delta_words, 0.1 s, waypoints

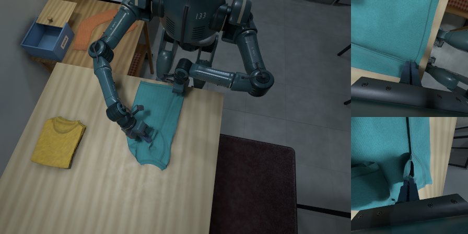R -96 846 186, 53 77 -35, 78 -61 -15, 3. L 38 855 449, -11 99 2, 19 0 98, 2. Base. Camera 884, 4 94 33, 100 -4 0

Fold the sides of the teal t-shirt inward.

R left 2 down 4 tipaway 0 close 3 L left 2 down 2 tipaway 0 close 2 B500500500
